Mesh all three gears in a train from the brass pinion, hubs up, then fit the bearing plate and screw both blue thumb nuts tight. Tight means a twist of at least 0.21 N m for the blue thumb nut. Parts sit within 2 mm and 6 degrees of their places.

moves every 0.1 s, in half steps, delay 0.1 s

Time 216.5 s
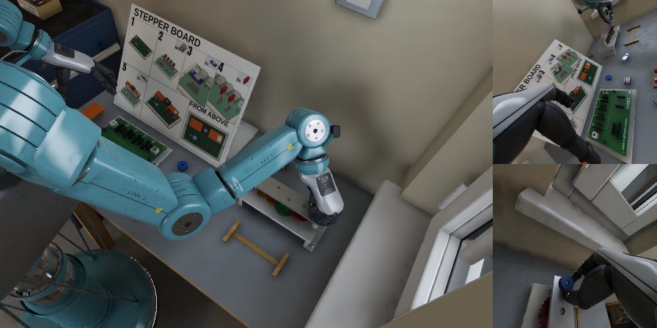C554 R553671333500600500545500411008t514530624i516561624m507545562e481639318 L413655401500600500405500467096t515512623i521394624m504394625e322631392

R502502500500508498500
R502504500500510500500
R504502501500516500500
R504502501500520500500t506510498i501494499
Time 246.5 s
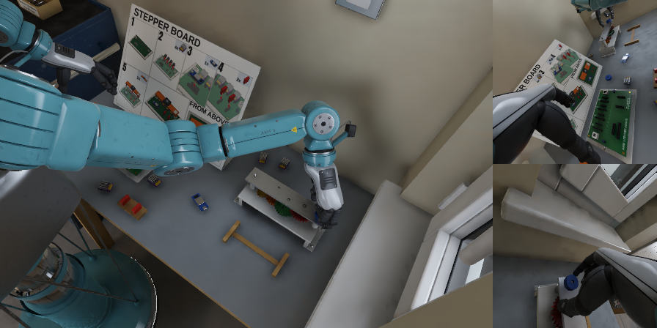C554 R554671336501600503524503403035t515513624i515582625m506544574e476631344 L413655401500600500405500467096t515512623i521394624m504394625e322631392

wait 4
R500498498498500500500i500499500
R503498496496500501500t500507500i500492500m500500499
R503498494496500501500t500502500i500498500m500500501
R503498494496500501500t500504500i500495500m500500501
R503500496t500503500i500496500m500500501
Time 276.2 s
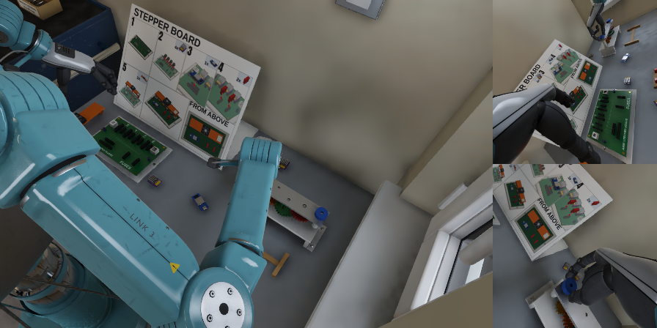C554 R518670360500600500526500597007t504532624i526563625m506544569e496610267 L413655401500600500405500467096t515512623i521394624m504394625e322631392

R500500498t512505498i493494497
Rt512506498i494493498
Rt511508498i495492498
hold
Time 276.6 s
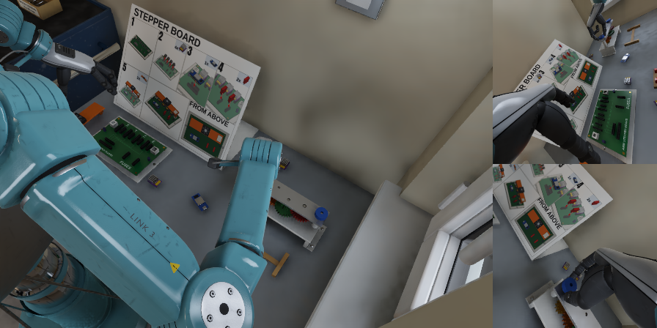C554 R518670360500600500526500597012t513529624i518566625m506544570e496610267 L413655401500600500405500467096t515512623i521394624m504394625e322631392

Rt504498500i498501500
Rt502495500i498504500
Rt501495500
Rt495497500i504502500
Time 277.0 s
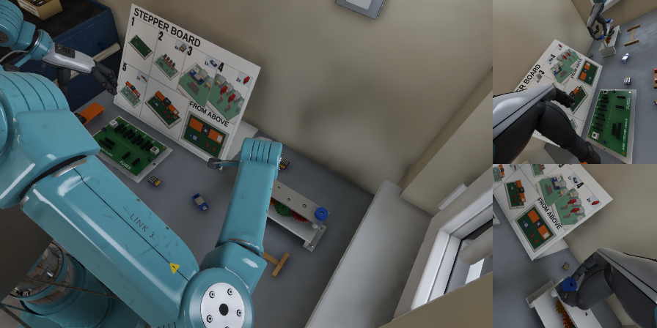C554 R518670360500600500526500597017t517525624i514569625m507544570e496610267 L413655401500600500405500467096t515512623i521394624m504394625e322631392

Rt487501500i511499500
Rt483505500i516495500
Rt485508500i514493500
Rt494509499i506492499
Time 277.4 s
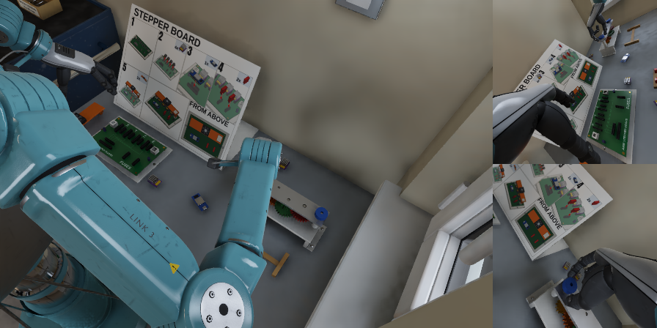C554 R518670360500600500526500597013t500527625i531566625m507544570e496610267 L413655401500600500405500467096t515512623i521394624m504394625e322631392

Rt502510499i498491498
Rt508510499i494490498
Rt509506500
Rt507504500i495494498
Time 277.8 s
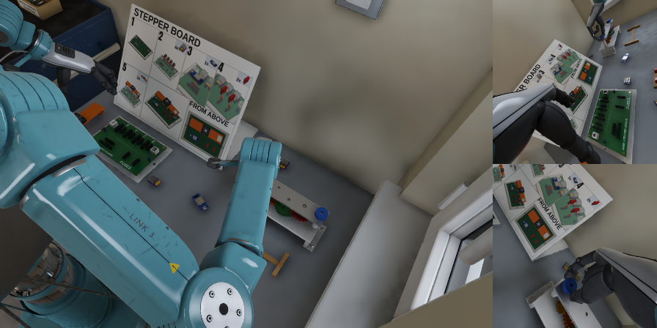C554 R518670360500600500526500597002t502535624i530560625m507544570e496610267 L413655401500600500405500467096t515512623i521394624m504394625e322631392

Rt508503500i495494498
Rt509503499i494495498
Rt510504498i493495497
Rt511504498i493494497
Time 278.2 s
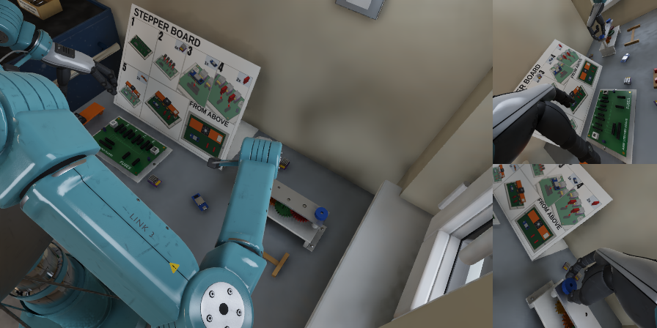C554 R518670360500600500526500597007t506532624i525563625m507544570e496610267 L413655401500600500405500467096t515512623i521394624m504394625e322631392

Rt511506498i493493497
Rt510507498i493492498
Rt509508498
Rt505499500i497501500
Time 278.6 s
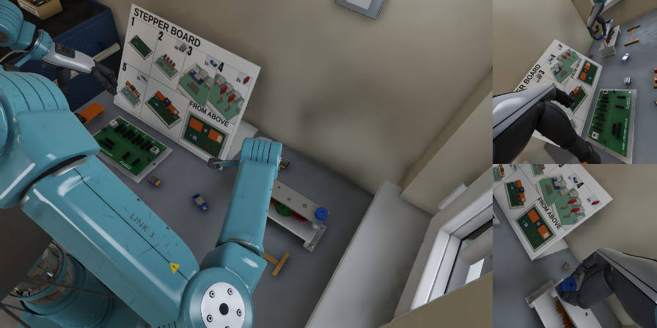C554 R518670360500600500526500597012t515528625i516565625m507544570e496610267 L413655401500600500405500467096t515512623i521394624m504394625e322631392

Rt503496500i499503500
Rt501495500i499505500
Rt497496500i502504500
Rt490499500i509501500
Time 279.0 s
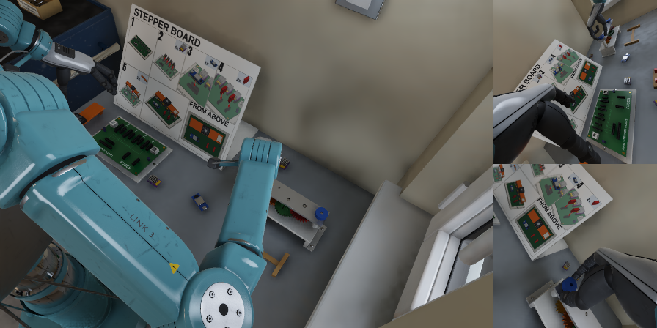C554 R518670360500600500526500597019t517524625i515570625m507544570e496610267 L413655401500600500405500467096t515512623i521394624m504394625e322631392

Rt484504500i515496500
Rt484508500i515492500
Rt491509499i509492499
Rt499509499i500491499
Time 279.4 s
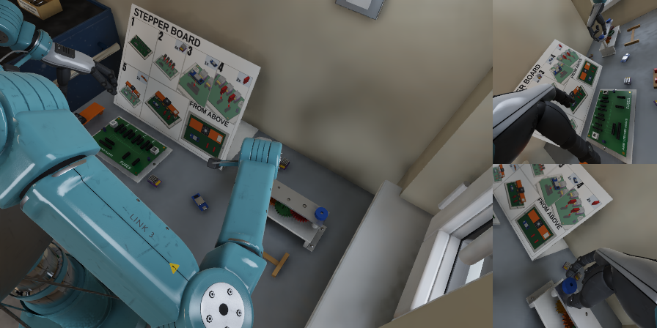C554 R518670360500600500526500597009t499530625i532563625m507544570e496610267 L413655401500600500405500467096t515512623i521394624m504394625e322631392

Rt506510499i495490498
Rt507509499i494491498
Rt507505500i495493498
Rt508504500i495494498
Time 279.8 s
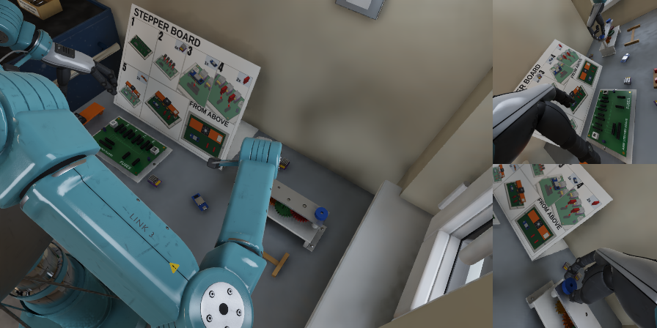C554 R518670360500600500526500597002t502535624i529560625m507544570e496610267 L413655401500600500405500467096t515512623i521394624m504394625e322631392

Rt509503499i495495497
Rt510503498i493495497
Rt511504498i492495497
Rt511505498i492494498
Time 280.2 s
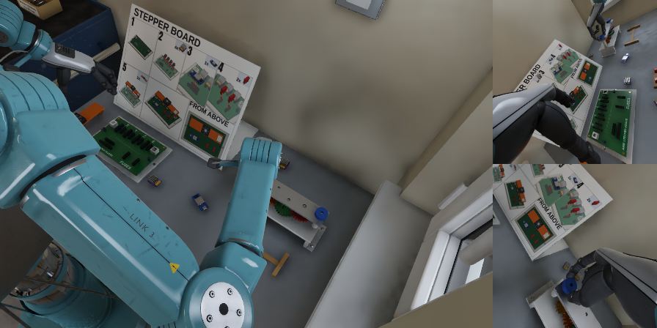C554 R518670360500600500526500597009t507530624i524564625m507544570e496610267 L413655401500600500405500467096t515512623i521394624m504394625e322631392

R500500500t511507498i493493498
Rt510508498
hold
Rt504498500i499502500
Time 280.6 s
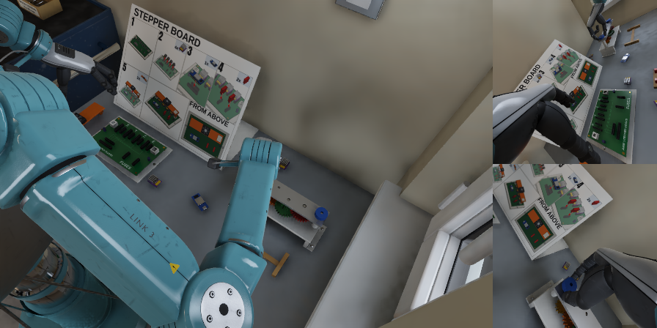C554 R519670360500600500526500597013t515528624i516566625m507544570e496610267 L413655401500600500405500467096t515512623i521394624m504394625e322631392

Rt503495500i499505500
Rt500496500
Rt493498500i505502500
Rt486502500i512498500
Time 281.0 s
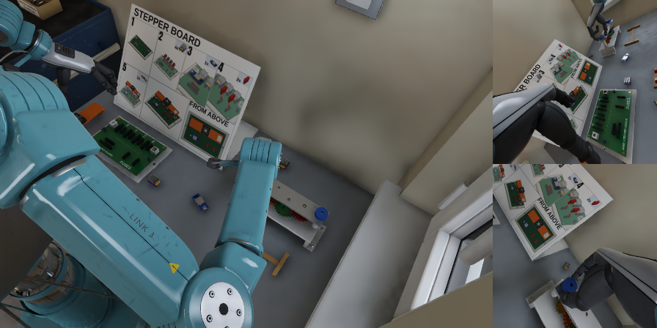C554 R518670360500600500526500597019t515523624i516570625m507544570e496610267 L413655401500600500405500467096t515512623i521394624m504394625e322631392

Rt483506500i516494500
Rt488509500i512492500
Rt496509499i504492499
Rt504510499i497490498
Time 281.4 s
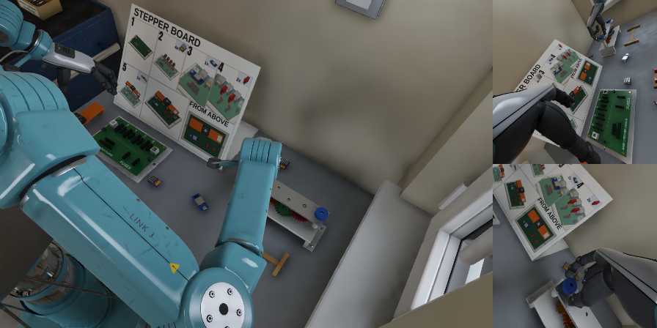C554 R518670360500600500526500597007t499531625i532562625m507544570e496610267 L413655401500600500405500467096t515512623i521394624m504394625e322631392

Rt507510499i494490498
Rt508505500i495492498
Ri495493498
Rt509504499i495494497
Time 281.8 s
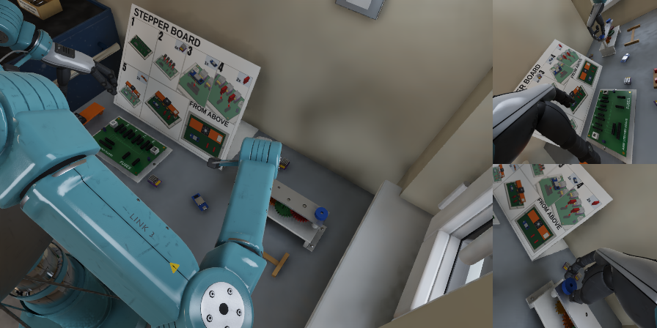C554 R518670360500600500526500597004t502534624i529561625m507544570e496610267 L413655401500600500405500467096t515512623i521394624m504394625e322631392

Rt510504499i493494497
Rt511504498i492494497
Rt512505498i492494497
Rt512506498i493493497
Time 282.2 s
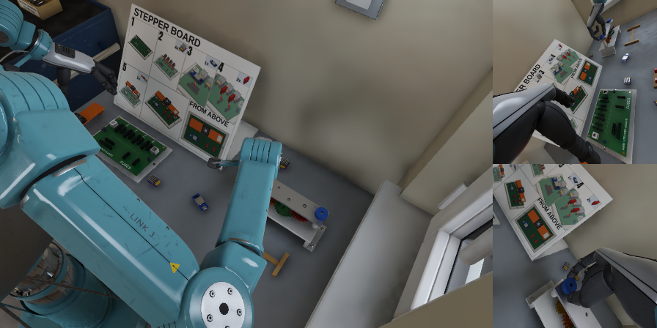C554 R518670360500600500526500597010t508530624i522565625m507544570e496610267 L413655401500600500405500467096t515512623i521394624m504394625e322631392

Rt510508498i494492498
Rt509509498
Rt504499500i498500500
Rt502496500i499503500
